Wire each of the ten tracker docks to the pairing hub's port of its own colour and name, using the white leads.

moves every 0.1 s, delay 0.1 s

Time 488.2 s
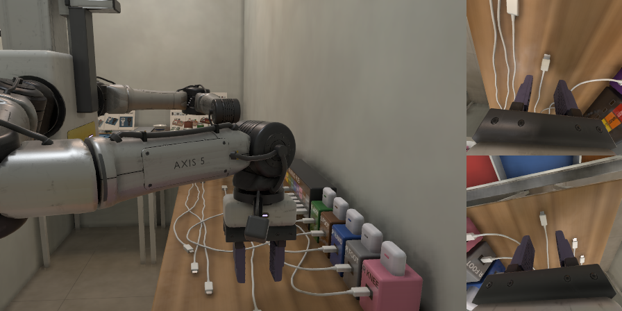C512 R510567367500600495400500491040e438522330 L495568514499600505599500511040e466519587

R500500500
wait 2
R500506499500500500482 L500506501499500500485
R501513498501501500500 L500512502
R500520497 L499519503
R501524497 L499522503
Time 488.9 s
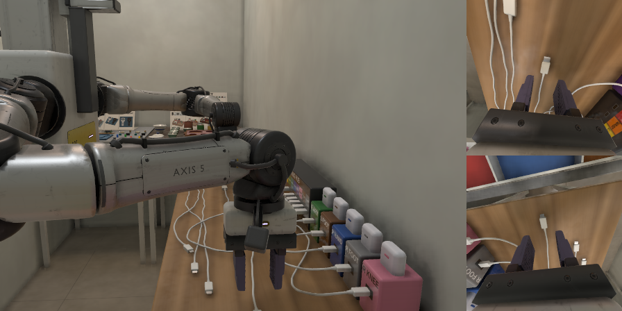C512 R510572367500600495400500491036e438524330 L495573515499600505599500511028e466522588

R501523498 L499523502
R500520499 L500520501
R500514500 L500514500
R500509500 L499508500
hold
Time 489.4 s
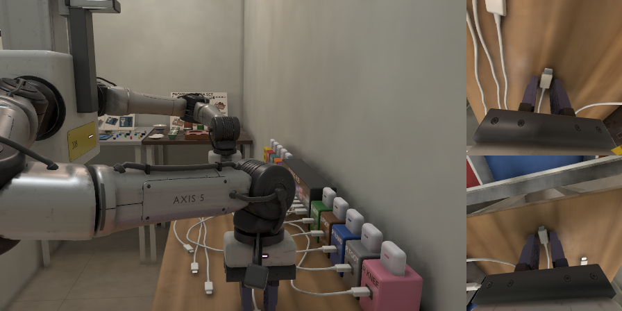C512 R510581366500600495400500491022e438526331 L495581515499600505599500511025e465526588

hold
hold
R500501500500501500478 L500500500500500500475
hold
hold
hold
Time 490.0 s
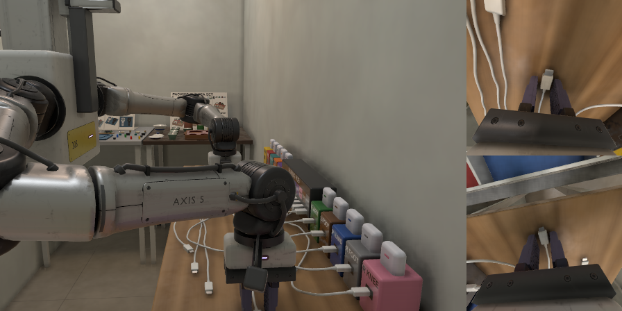C512 R510581366500600496400500492019e438526331 L495582515500600505599500511025e465527588

hold
hold
hold
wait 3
R499496501 L500493500
R499490501499499500500e500492499 L500486500
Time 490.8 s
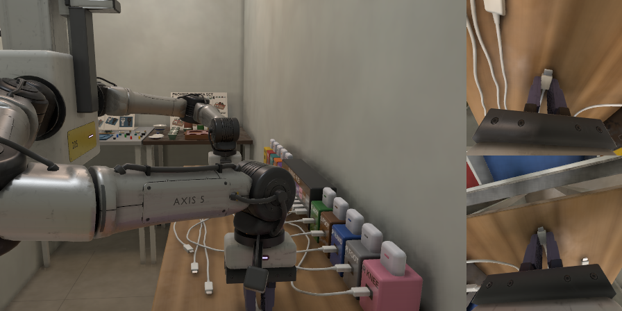C512 R510581366500600496400500492012e438526331 L495582515499600505599500511015e465526588

R500481502500498500500e500491499 L500482500500503500500
R500475502500496500500 L501482499500507500500
R500470504500491500500 L501483498500512500500
R500467508500487500500 L501484498500517501500
R498470518500485500500 L501483498501519501500
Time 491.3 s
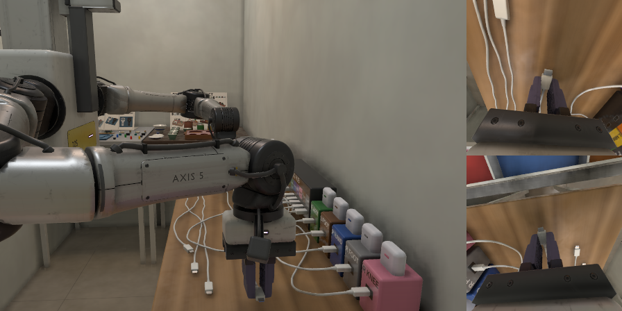C512 R510569368501600495402500482012e438522330 L495573514500600505600500498015e466521588

R497476529500484500500 L502483497500519500500
R496485538500483501500 L504484495500519500500
R496492541500483501500 L507486495500519500500
R496495541500484500500 L511489494500519500500
R495495541500484500500 L514491494500519500500e506490492
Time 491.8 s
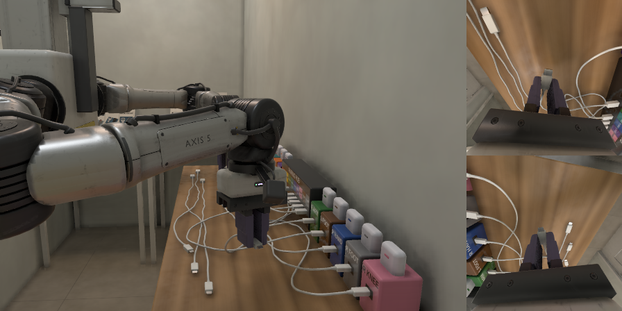C512 R508559385502600495411500454012e446522335 L497564512501600505593501463015e468517586

R494495543500484500500e522499513 L515494493500519500500
R493495544501483500500e522499514 L515496493500519499500
R494495543501483500500 L515498493500519499500
R494497541500484501500 L515500492500520500500
R495496540500484500500 L516500493500520500500
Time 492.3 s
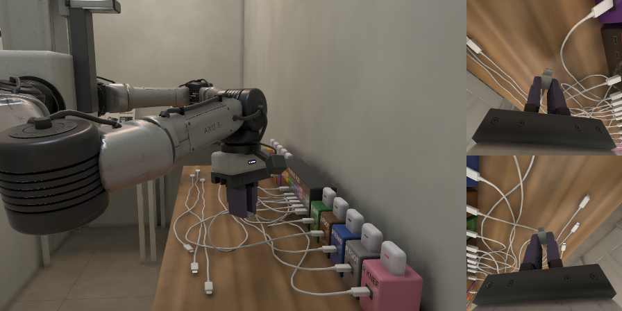C512 R505557408503600496429500429012e459523343 L505562508503600504574501433015e471514581

R496496540500484500500 L516500493500519500500
R496496541500484500500 L516501493500519500500
R496497542500484500500 L516502494500519499500
R496496542501483500500 L516503495500519499500
R495495542501483500500 L515504495500519500500
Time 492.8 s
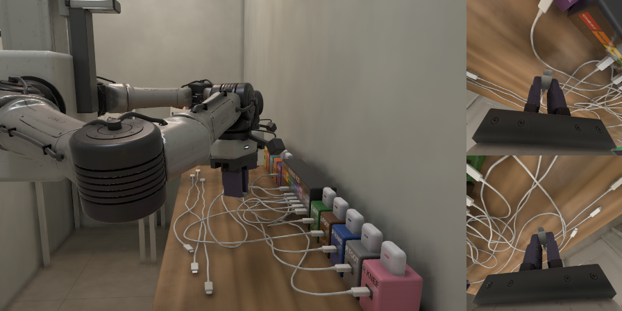C512 R502555429504600497453500412012e472525357 L514563505505600503546500411015e474515576

R495495542500484500500e524496533 L515505495500519500500
R494496542500484500500e522489531 L515506495500519500500
R494496540500484500500e520484530 L514508496500517500500
R495497535500484500500e516490527 L513510497500515500500
R496497529500484500500e513494525 L513512498500509499500
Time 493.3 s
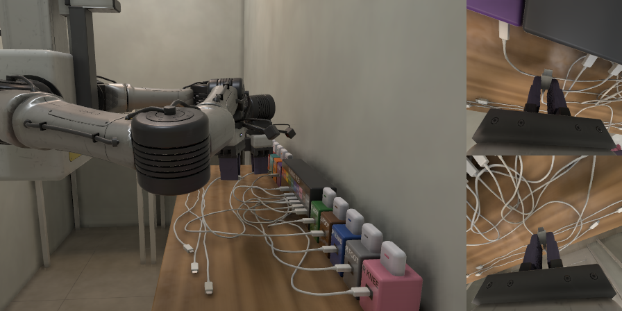C512 R499553451505600498482499402012e483520374 L522566502505600501514501401015e476517571

R497498525501484500500 L513513498
R497500519501485500500 L510512499500501500500
R497499513500488500500 L506506500
R498499507500494500500 L503504501
hold
